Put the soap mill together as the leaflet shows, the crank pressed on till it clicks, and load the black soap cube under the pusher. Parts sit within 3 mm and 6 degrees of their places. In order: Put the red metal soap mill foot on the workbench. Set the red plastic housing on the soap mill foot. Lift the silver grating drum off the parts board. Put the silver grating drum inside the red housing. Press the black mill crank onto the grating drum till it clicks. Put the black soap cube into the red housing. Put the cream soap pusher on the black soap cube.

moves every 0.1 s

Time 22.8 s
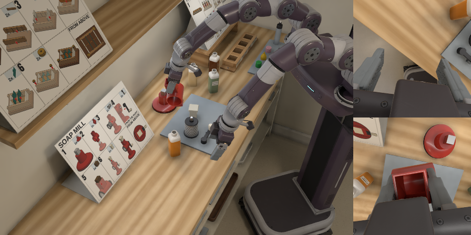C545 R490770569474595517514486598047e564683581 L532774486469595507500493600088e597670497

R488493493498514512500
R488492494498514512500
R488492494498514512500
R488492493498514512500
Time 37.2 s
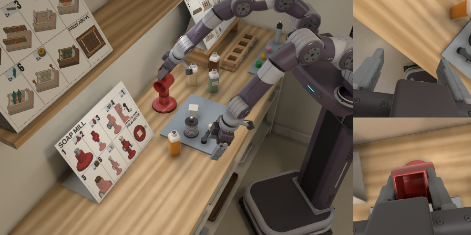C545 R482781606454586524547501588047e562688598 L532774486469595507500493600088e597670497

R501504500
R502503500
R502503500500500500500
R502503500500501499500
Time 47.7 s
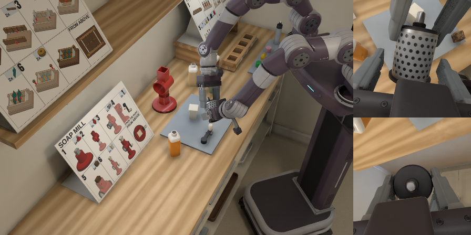C545 R533775544505581442581531549059e572674590 L537778536474573563592500538088e595681506

R502499500 L499505506
L500502503
hold
hold
hold
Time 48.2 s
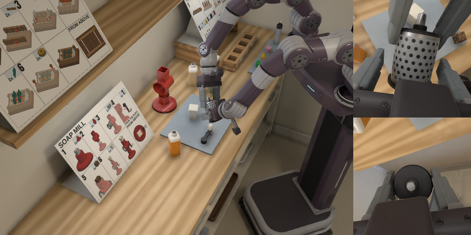C545 R533775544505581442581531549059e572674590 L536779538474573563592500538088e594682507

L501499500500500500460
L501499500500500500460
L502499500500500500460
L501499499500500500460
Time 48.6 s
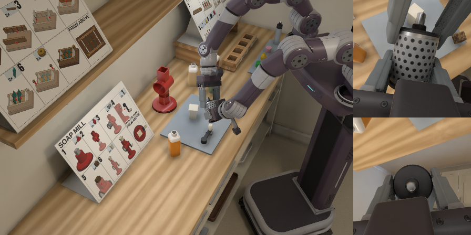C545 R533775544504581442581531549059e572674590 L536780538474573563592500538059e594682507

L501499500500500500490
L501499500500500500490
L501498500500500500490
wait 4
R502500500500500500527
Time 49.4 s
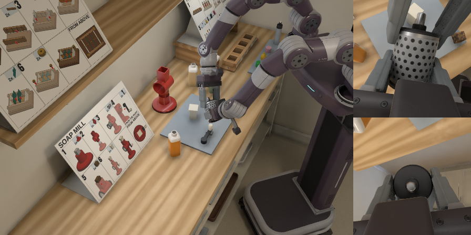C545 R533775544504581441582531549059e572674590 L536779538474573563592500538059e594682507

hold
L501499500
hold
hold
hold
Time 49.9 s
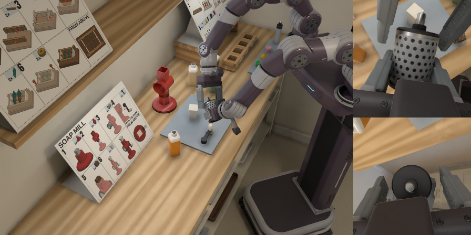C545 R533776544504581441582531549086e572674590 L536779538474573563592500538059e594682507

R501490506
R502474518500499500500
R511467528501496499472
R527471532504491498500
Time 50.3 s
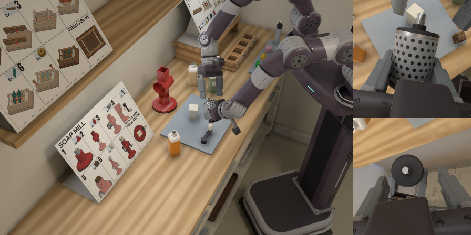C545 R536766552507581442580530552065e575667594 L536779538474573563592500538059e594682507

R541478530506487497500
R548484527507484496500
R548488526508483496500 L501499499
R547491526508482495500
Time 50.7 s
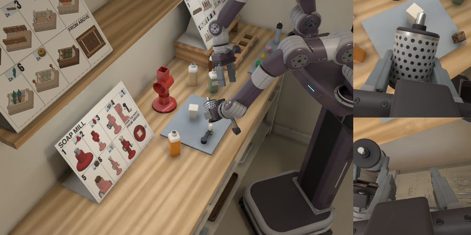C545 R554760563521586454567521571058e584657598 L536779538474573563592500538059e594682507

R544493525508482495500
R542494525508481495500
R541495525508481495500
R537497525507482495500
